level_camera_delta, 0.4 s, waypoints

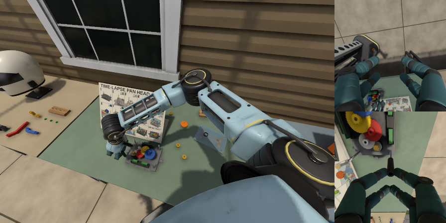R -230 548 245, -22 97 7, -27 0 -96, 8, tips 19 -11 131, 19 13 130, -19 5 128, -19 -7 128. L -499 303 -155, 0 100 0, -91 0 42, 40, tips 19 28 131, 19 -28 131, -19 -28 131, -19 27 131. Base. Head -30 48. Camera 674, 0 74 67, 100 0 0

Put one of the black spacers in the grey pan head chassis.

R499539500500500500492t500509497i500486495m500493497r500507497 L500500500500500500501t500500500i500500500m500500500r500501500 B500500500
